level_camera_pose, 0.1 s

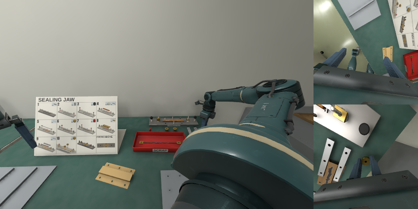R 321 453 561, 1 100 -1, 71 0 70, 25. L -378 225 156, 0 100 0, 63 0 78, 110. Base. Head -51 28. Camera 1313, 0 47 88, 100 0 0
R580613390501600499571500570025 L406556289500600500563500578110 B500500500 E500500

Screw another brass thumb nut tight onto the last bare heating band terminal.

R577606392501600500545500589018
